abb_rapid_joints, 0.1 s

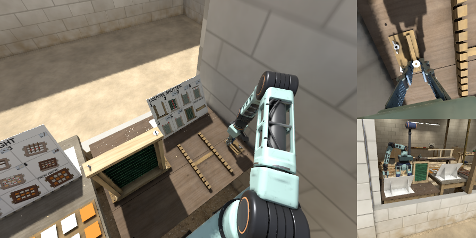R joints 49 72 -2 87 4 21 -54, 355 -396 32, 0 0 -100, -1 100 0, 21. Torso joints 453. Base. Camera 112 182 948, 50 -34 -79, -54 -84 1
MoveAbsJ [49.4,72.1,-1.5,86.7,3.7,21.0,-53.7], vmax, fine, tool0;
g_MoveTo 21.5;
Set_torso [452.9];
Set_base [0.0,0.0,0.0];

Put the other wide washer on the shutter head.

MoveAbsJ [49.4,70.8,-1.5,87.8,3.7,21.3,-53.7], vmax, fine, tool0;
g_MoveTo 18.6;
Set_base [0.1,0.0,0.0];
